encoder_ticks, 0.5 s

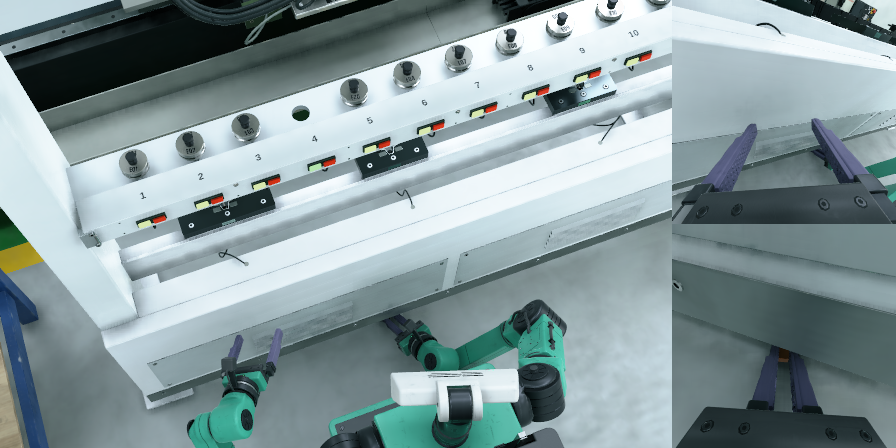R joints 49 30 -124 77 -43 -51 -44, 471 -48 17, 82 26 -50, 30 -95 0, 14. L joints -22 38 58 130 -88 79 -4, 389 279 425, 78 -43 -46, -29 -89 34, 80. Torso joints 77. Camera -256 279 2338, 40 -11 -91, -34 -94 -3
2604,2391,642,2929,1560,1471,1549,14,1796,2475,2706,3532,1051,2946,1998,80,77

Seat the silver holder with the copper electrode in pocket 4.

2650,2557,643,2923,1123,1656,1818,0,1794,2472,2705,3533,1050,2945,1995,80,78
